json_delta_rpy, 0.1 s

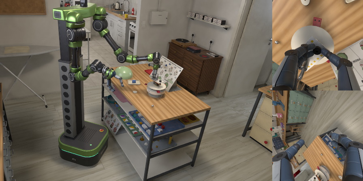R 505 -362 327, 62 -12 -78, -78 -1 -62, 72, tips 0 -45 145, 12 44 147, -12 44 147. L 666 291 186, -1 -8 -100, 1 100 -8, 16, tips 0 18 145, 12 -14 146, -12 -17 146. Base. Camera 1009 -1755 1093, -22 86 -47, 95 29 9

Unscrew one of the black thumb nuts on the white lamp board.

{"right": {"grip": 0.58}, "left": {"position": {"x": -0.1, "y": -0.5, "z": 0.1}, "rotation": {"roll": -0.1, "pitch": -0.2, "yaw": -9.5}, "grip": 0.17, "thumb": {"thumb_x": 0.0, "thumb_y": 1.0, "thumb_z": 0.2}, "index": {"index_x": 0.0, "index_y": -1.3, "index_z": 0.1}, "middle": {"middle_x": 0.0, "middle_y": -1.0, "middle_z": 0.1}}}
